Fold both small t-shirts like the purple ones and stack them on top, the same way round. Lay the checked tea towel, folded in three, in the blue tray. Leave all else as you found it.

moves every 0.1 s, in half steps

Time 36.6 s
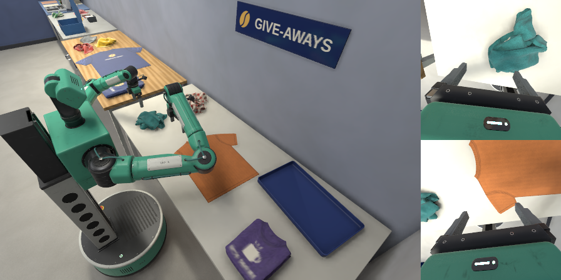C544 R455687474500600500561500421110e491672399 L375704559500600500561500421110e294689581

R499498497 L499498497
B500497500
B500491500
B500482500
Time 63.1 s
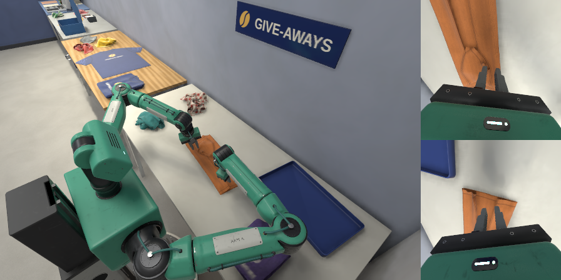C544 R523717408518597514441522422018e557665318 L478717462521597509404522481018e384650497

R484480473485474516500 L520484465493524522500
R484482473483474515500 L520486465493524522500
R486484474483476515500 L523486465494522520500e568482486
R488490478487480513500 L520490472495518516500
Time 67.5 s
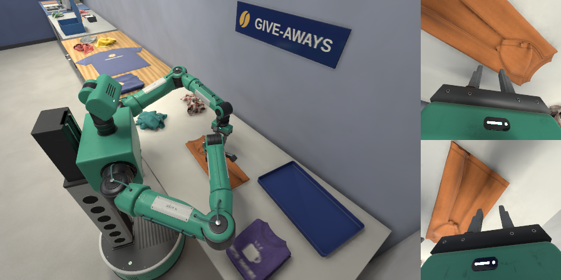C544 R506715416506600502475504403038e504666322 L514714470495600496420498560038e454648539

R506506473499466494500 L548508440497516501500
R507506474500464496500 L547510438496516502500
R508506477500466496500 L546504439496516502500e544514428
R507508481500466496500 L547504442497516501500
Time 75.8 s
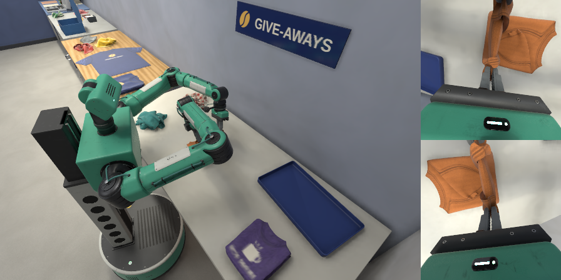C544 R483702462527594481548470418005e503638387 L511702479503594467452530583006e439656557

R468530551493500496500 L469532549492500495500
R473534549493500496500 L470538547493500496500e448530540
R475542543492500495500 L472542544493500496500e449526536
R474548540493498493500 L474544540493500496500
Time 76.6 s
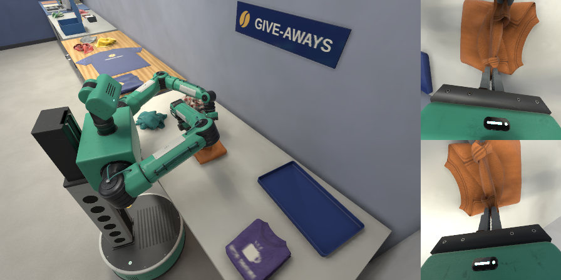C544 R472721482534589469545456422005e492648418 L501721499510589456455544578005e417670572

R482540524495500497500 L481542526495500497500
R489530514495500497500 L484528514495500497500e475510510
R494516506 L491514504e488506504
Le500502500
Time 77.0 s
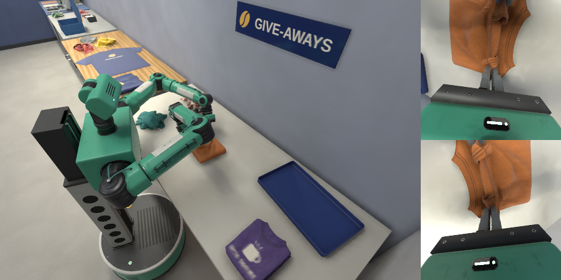C544 R469728486536587466544452424005e488652425 L498728503511587452456547576005e411673575

L498498499
hold
hold
hold
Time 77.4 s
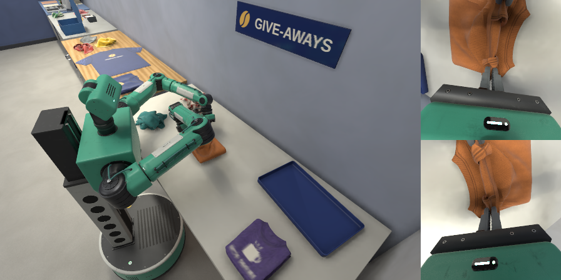C544 R469728486535587466544453424005e488653424 L497728503511587453456547577005e411673575

R498500496 L500498496
R499500494
hold
hold
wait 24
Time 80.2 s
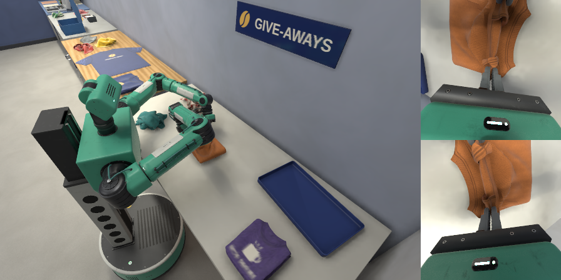C544 R469728486535587466544453424005e488653424 L498728503511587452456547576005e411673575

R503500492 L503500492
R504502486 L506502487
R505502484 L507504485
R504502486 L506504487
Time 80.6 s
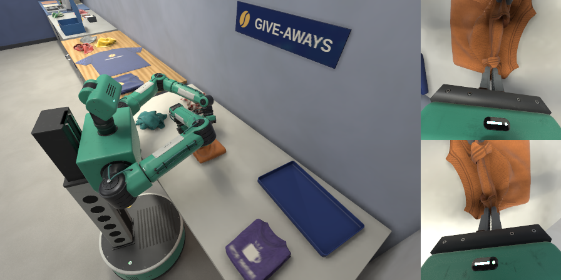C544 R470729484535587466544453424005e490653423 L499729501511587453456547577005e413674574

R501502491
R500500496
hold
hold
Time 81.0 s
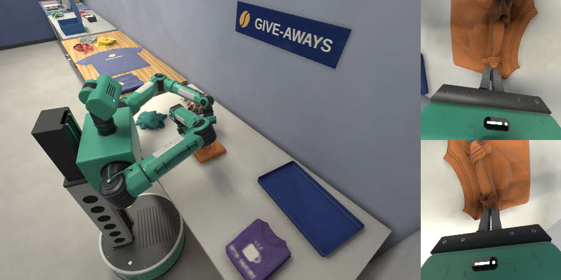C544 R470729483535587466544453424005e490653422 L499729501511587452456547576005e413674574

R498496499500500500517 L499496497500500500517
hold
R497496498
R497496498
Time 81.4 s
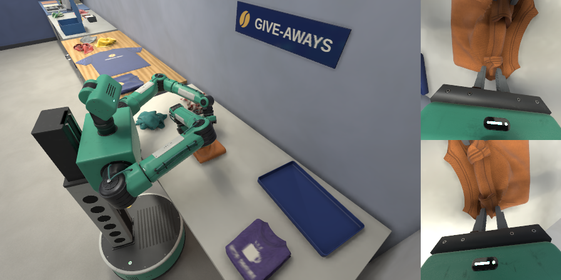C544 R470729483535587466544453424022e490653422 L499729501511587452456547576022e414674574

hold
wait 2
R494498506503500499500 L492498505502500501500
R490498512504500500500 L487498513503500502500
R486498522505500503500 L484496521505500503500
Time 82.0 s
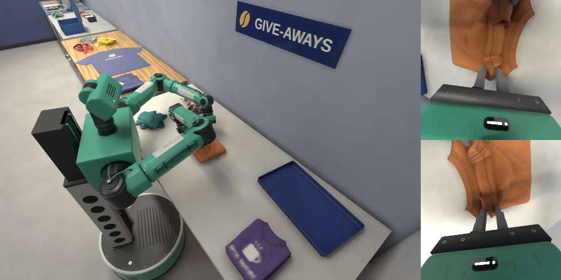C544 R469729485535588468544454423022e489653423 L498729502511588453456546577022e412673574

R482498529508500505500 L483496527508500505500
R481494530510500506500 L481492530510500506500
R481484526513500506500 L480484528513500506500
R485468519516500508500 L483470523516500508500
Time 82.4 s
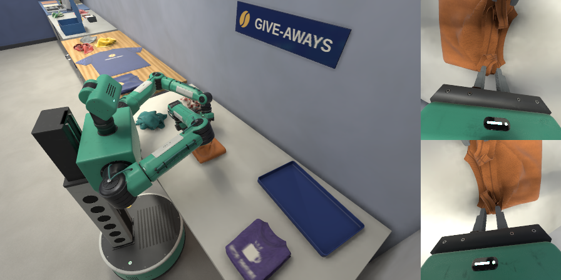C544 R465727492531591474546461420022e488654425 L494727509507591460454539580022e409672575

R491450511520500510500 L490458515519500512500e516466494
R507444485520500513500 L506450487520500513500
R523448460520500513500 L522450457521500511500
R537462443519500512500 L534460436521500511500
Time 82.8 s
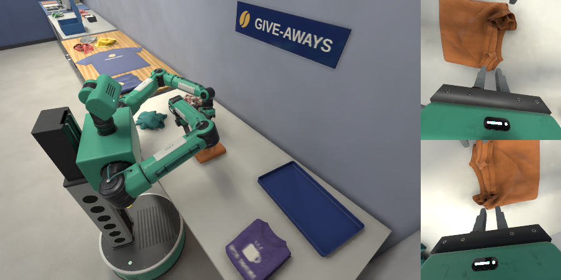C544 R467717489523596488549477416022e495649414 L495718507499596473451523584022e418664571

R543476437518500509500 L536474428519500512500
R542490434513500509500 L535488430513500509500e584478447
R538498434510500506500 L534496432510500504500e574482448
R536506435508500505500 L533504431510500504500e572488444
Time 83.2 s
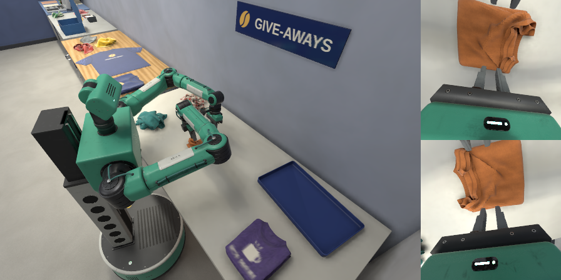C544 R476714476517598499550490414022e505649393 L504714492493598484450510586022e436658560

R538514437507500504500 L534512429508500505500e573498438
R541520436507500504500 L535518430508500505500e570504435
R537522438508500505500 L532524435507500504500e560506439
R528524449507500504500 L526526448506500502500
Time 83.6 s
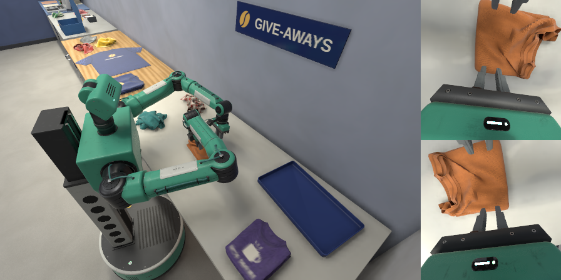C544 R484718462514599505550497414022e510654374 L511719477489599490450503587022e450658547

R519520462503500502500 L519522462506500502500
R509512482502500501500 L509512482
R502504494
hold
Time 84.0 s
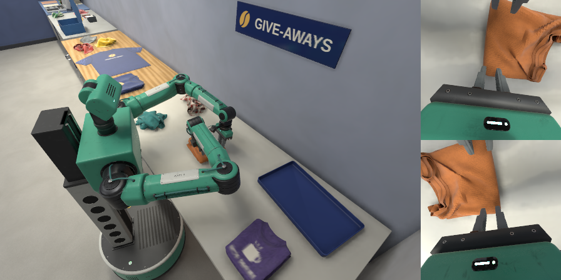C544 R487721457512599507550500414022e512657367 L514722473488599493450500587022e455659541

hold
R498498499503516499528 L499498497499500502528
R497500498507534500500 L499500497500500504500
R495500497512554500500 L500500500500500504500
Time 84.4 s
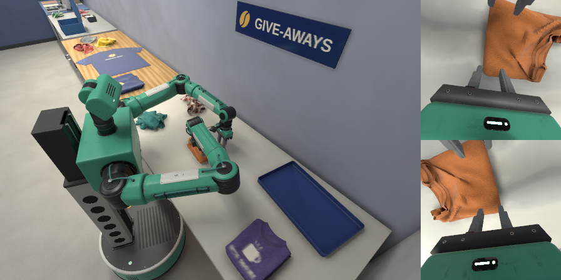C544 R487721457513599508539502408045e512657366 L514722472486599493450500587050e455660541

R496500495515568502500e500500493 L500500500500500507500
R497498498516574501500 L499500502499500509500
R499498497516576501500 L498500499499500509500
R498500499516574501500 L498500499500500507500
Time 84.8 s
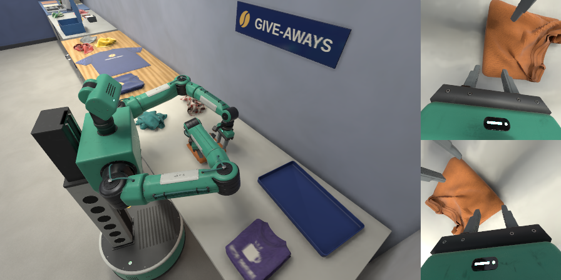C544 R487722457517598511487513402050e512657365 L514723473480598492450497587050e456660539

R498500499516574501500 L499502497500500507500
R497500498517574504500 L499502497501500506500
R499500497516576508500 L498502499504500505500
R499500497516576508500 L498502499505500503500
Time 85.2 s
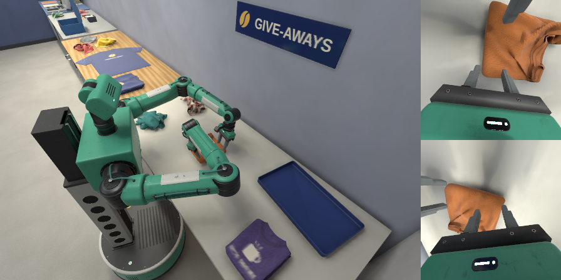C544 R487722456521597512436522426050e512659365 L514723473476597493450494587050e458661537

R499502497516574508500 L498502499503500502500
R498504499516574508500e502514497 L500502500503500502500
R498506499517576511500 L498502499505500503500
R498506499517576511500 L498502499506500502500
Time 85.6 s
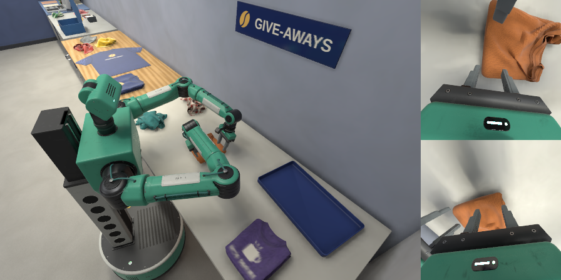C544 R487723456521597512406523475050e512662365 L515724472474596496451490586050e459661535

R498504499519574512500 L498504499504500500500
R498504499519572515500 L497504498503500502500
R498506499520570517500 L498504496503500502500
R499508497522572521500e501532472 L499504497503500502500
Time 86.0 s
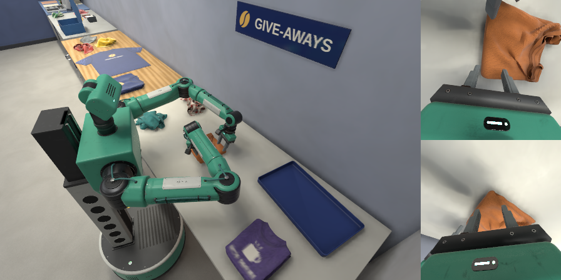C544 R487724456517597515406512531050e513668362 L514725472472596499451487586050e460661534

R498506499522570521500 L500504500503500502500
R499506497521572518500 L498502499503500502500
R499508497521570518500 L498502499
R501506498518556516500 L498502499502500501500
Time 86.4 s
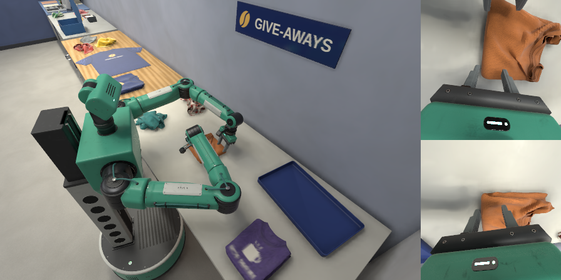C544 R487726456513596523435490575050e512675356 L515726472471596501451484586050e461662532

R501504498511540512500
R500500500507520504500 L497500498502500501500
R500498500502506501500
hold
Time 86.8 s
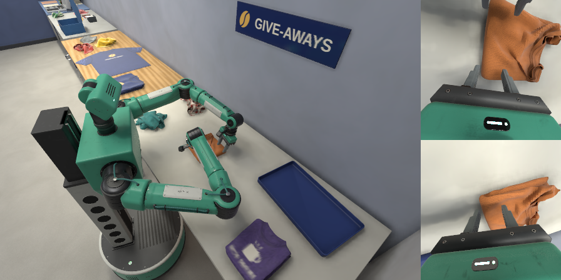C544 R488727456512596527451482585050e512678354 L515727472470595502451483585050e462662532

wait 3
R497498501
hold
R497500501
hold
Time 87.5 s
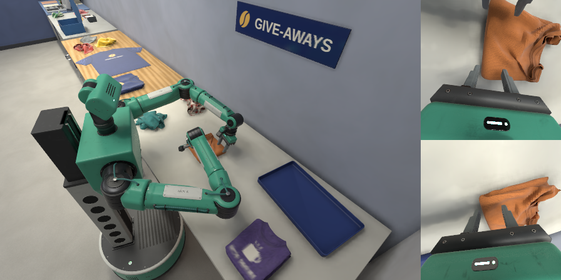C544 R487727456512596526451483585050e512678354 L515727472470595502451483585050e462662532

hold
hold
R497500501 L497502501
R497504501 L497506501
R497510501 L497512501
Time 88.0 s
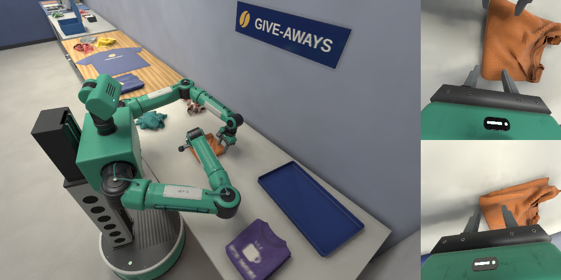C544 R487728456512596526450483585050e512679355 L515728472470595502451483585050e462662532

R497514501 L499516502
R497514501 L499516502
R499514502 L499516502e503504495
R499514502 L499514502
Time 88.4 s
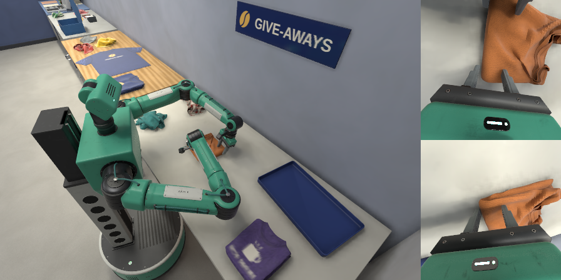C544 R487731456512596526450483585050e512681355 L515732472470595502451483585050e462664532

R497516501 L497512501
R498516499e500502496 L497514501
R498516499e500502496 L497516501
R498512499e499508497 L497512501
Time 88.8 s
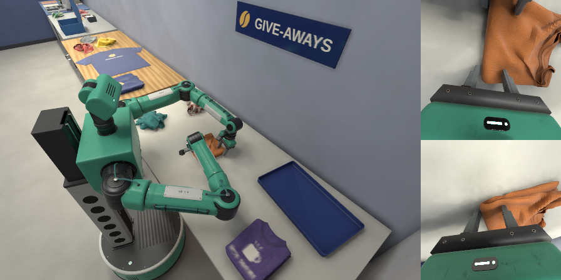C544 R487735456512596527450483585050e512682355 L514735473470595502451483585050e462665532

R497510498 L497510501
hold
hold
hold
R499500502500500500492 L497502501500500500492
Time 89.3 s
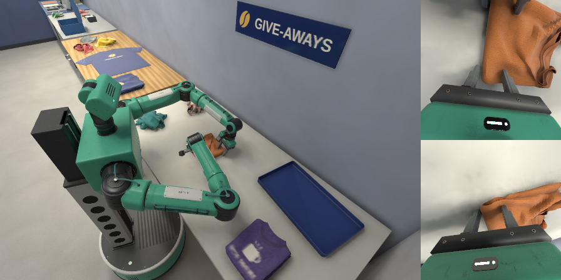C544 R487736456512596527451483585050e512683354 L514736473470595502451483585050e462666532

hold
L497502501500500500492
R498498499500500500492
L498500499501500498492
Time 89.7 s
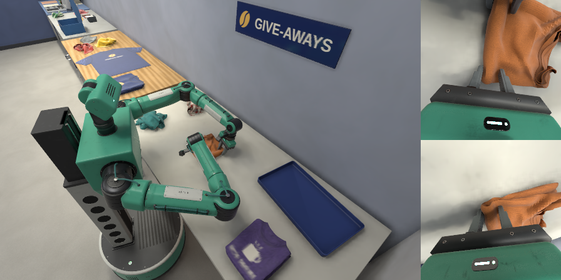C544 R487736456512596527451482585034e512683355 L514736473470595502451483585029e462666532

R498500499499500497492
L498502499500500500492
R498500499500500500492
L498502499498500499492
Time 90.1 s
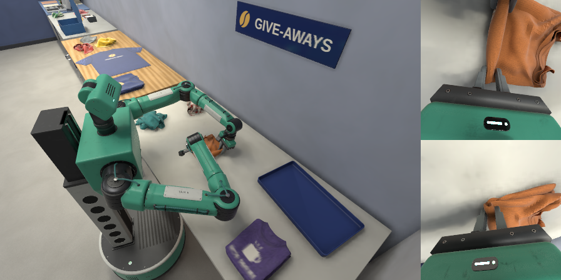C544 R487736456512596527450482585019e512683355 L514736473470595503451482585015e462666532

R498502499500500500492
L498504499500500500493
R498502499500500500495
L500504500498500499495
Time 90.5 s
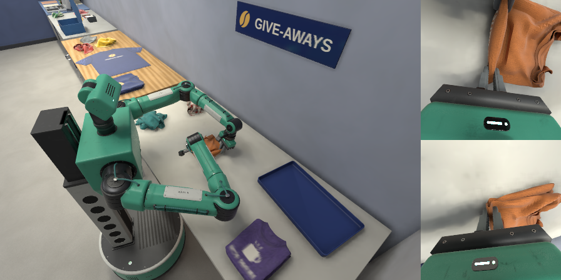C544 R487735456512595528450482585010e512683354 L514735473470595503451482585010e462666532

R501502498497500501496
L498506499
R499504497500500500497 L498506499500500500500
R498504499500500500497 L498506499500500500496
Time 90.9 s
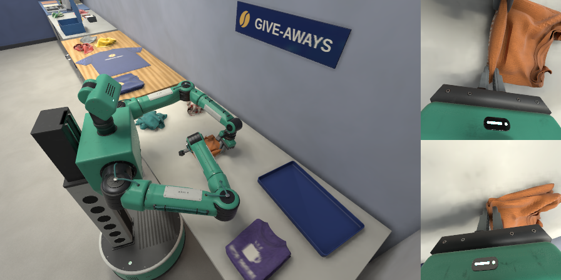C544 R487735456512595527450482585009e512683354 L514735473470595502451483585009e462666532

hold
hold
hold
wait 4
R497490501498500499500 L497490501498500499500
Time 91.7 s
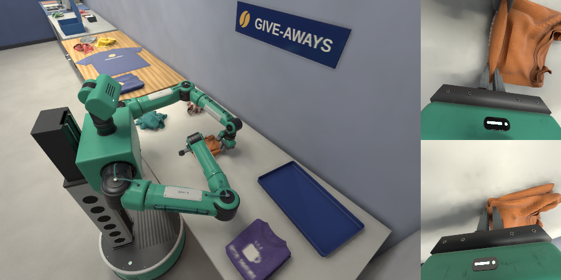C544 R487735456512596527450482585009e512683355 L514735473470595503451482585009e462666532

R497474505497500498500 L497474505497500498500
R492458512495500497497 L494456510495500497500
R489444517495500497497 L489442517495500497497
R486438517495500497500 L484438521495500497497e478468526
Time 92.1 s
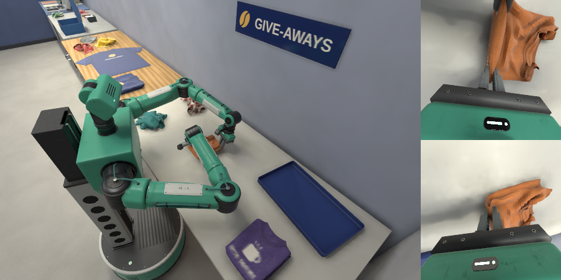C544 R486726459514596524450486586008e513678359 L513725476472596499451486586008e459662536

R485440519495500497497 L483442523495500497497
R484440521493500496500 L485442524495500497497
R482442524493500496500 L483442527494500498497
R481444526495500497500 L482442529495500497497
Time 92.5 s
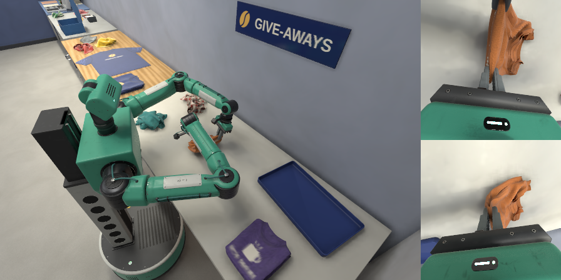C544 R482713464517597520450491586008e512669369 L510713481475597495450491586008e453656543

R482446529495500497500 L483444530495500497497e469478530
R482446531495500497500 L481446530495500497497e470478528
R478448534493500496500 L480448532493500496497e466482531
R477450535493500496500 L478450534493500496497
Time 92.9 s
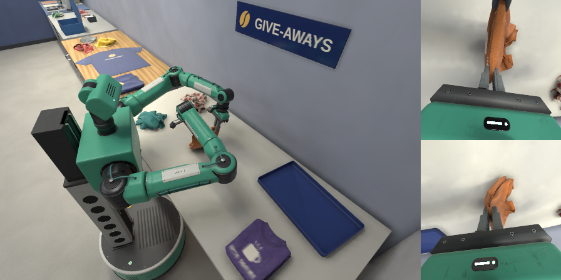C544 R479702471519597515450496586008e510660380 L506702488478597491450497587008e446651550

R476448537493500496500 L477448535494500498497
R477446535495500497500 L480446532496500500497
R481446530 L482448529497500498497
R484456521 L485458519498500499497
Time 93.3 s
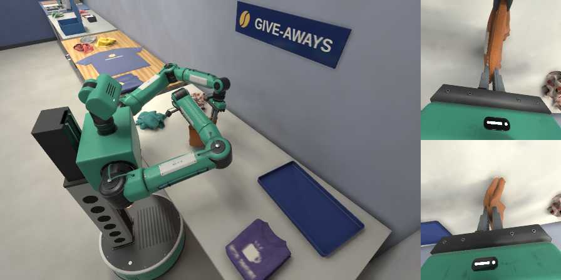C544 R474691479521597512450500586008e506652391 L502691496479597487450501587008e439649556

R490466512 L490468512500500500497e491486504
R495482504 L495482504e496488500
R498492499
hold
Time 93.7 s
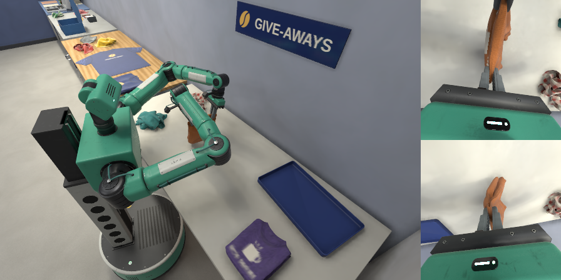C544 R473688481520597512450499586008e505649393 L501688497479597487450500587008e437646557

R499498497498500499500
L498498499
hold
R498492496e500490496 L499490497e504494498
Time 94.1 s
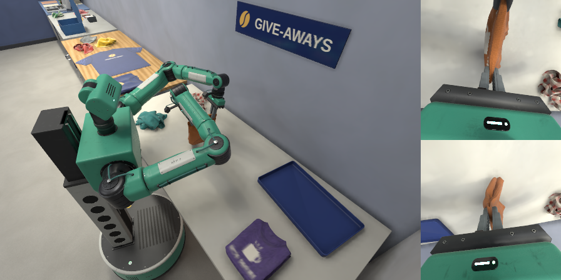C544 R473688481521597512450500586008e505649393 L501688497479597487450500587008e437646557

R498478496e500476496 L499476497e504480498
R498460496e501464498 L498460496e504468498
R497450498e500458500 L497450498e504460498
R498448499e500456500 L497448498e504458498
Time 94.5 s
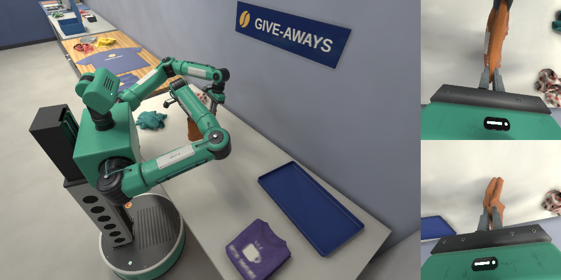C544 R473679481521597512450500586008e505641393 L501679497479597488450500587008e437640556

R499452497e501458498 L499452497e504458498
R499454497e501460498 L499454497e504458498
R498458496e501462498 L499456497e504460498
R498458496e501462498 L499458497e504462498
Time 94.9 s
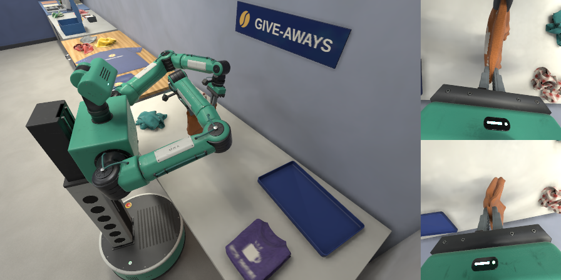C544 R473669481521597512450500586008e505632393 L501669497479597487450500587008e437630556

R498460496e501464498 L498460496e504464498
R499462497e501466498 L498462496e504464498
R499472497e503472499 L499472497e503468499
Re503486499
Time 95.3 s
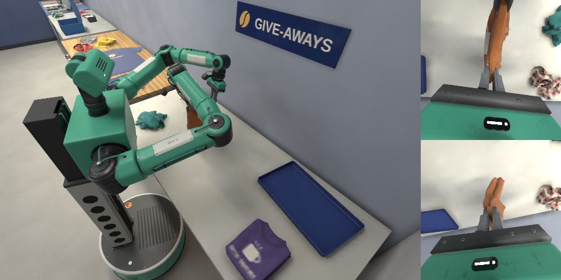C544 R474663481521597512450500586008e505624393 L501663497479597487450500587008e437622556

L498498499
hold
hold
hold
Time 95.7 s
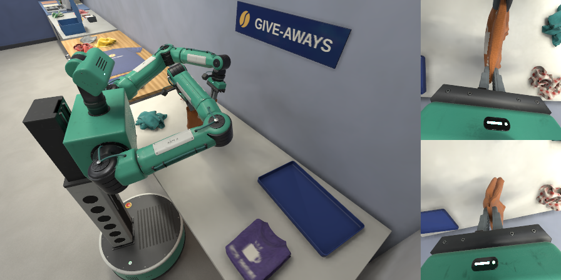C544 R474663481521597512450500586008e505623393 L501663497479597487450500587008e437621557

hold
hold
hold
hold
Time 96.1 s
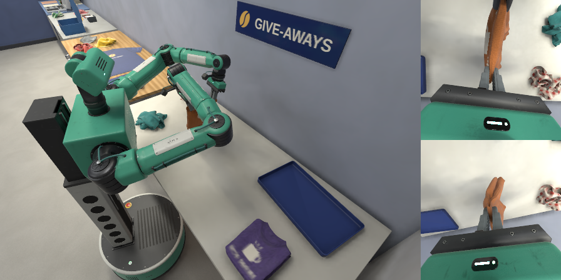C544 R474663481521597512450500586008e505623393 L501663497479597487450500587008e437621557

hold
hold
hold
R507498493500492500500 L503498499500492500500
R519500486498484499500 L511498502498484499500
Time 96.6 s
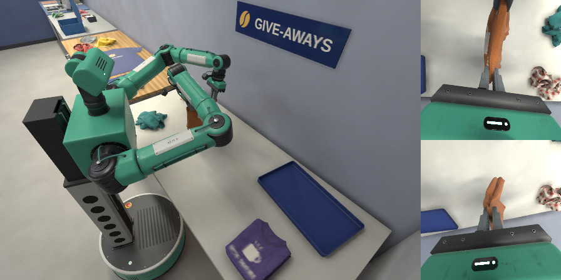C544 R474663480520597512448500585008e505624392 L501663497479597487448500586008e437621557

R533500481498474499500 L517500504498474496500
R541500481498468499500 L520500506498468496497
R545500481498464496500 L520500506498464499500
R547500478498464496500 L518500505497464498497
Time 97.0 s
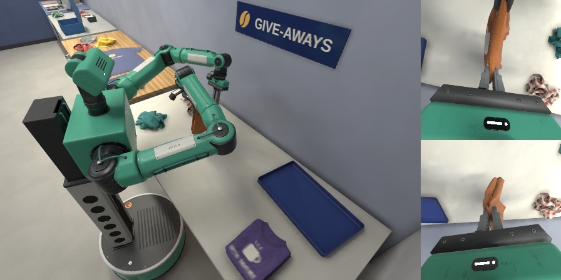C544 R483663477519597515430502571008e508626384 L506664499484597481430503572008e436622558

R547500478498464496500 L517500504498464496500e495498504
R546498480498464496500 L517500504498464496500e496494502
R548496481498464496500 L516500501499464497497
R551496480499464497500 L514500500499464497500
